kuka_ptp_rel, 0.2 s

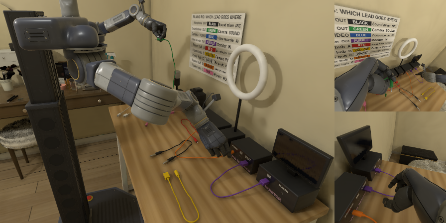R joints 56 82 -114 99 -148 84 -21, 525 -363 105, 50 0 -87, 0 -100 0, 17, tips 15 24 124, 15 69 125, 6 43 74, -10 40 66, -21 39 59. L joints 82 103 -62 106 135 -58 37, 418 156 462, -13 -75 -65, -98 17 0, 0, tips 4 -50 119, 22 -48 123, 6 -45 62, -10 -42 56, -22 -42 51. Torso joints 582. Base. Camera 131 -900 567, 27 87 -43, 96 -29 0

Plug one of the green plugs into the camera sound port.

R: PTP_REL {A1 -0.03, A2 -0.27, A3 -0.25, A4 -0.17, A5 -0.30, A6 -0.15, A7 0.18}
L: PTP_REL {A1 -1.78, A2 -0.06, A3 1.45, A4 1.97, A5 -2.82, A6 0.94, A7 4.63}
SET_torso({t1 2.4})
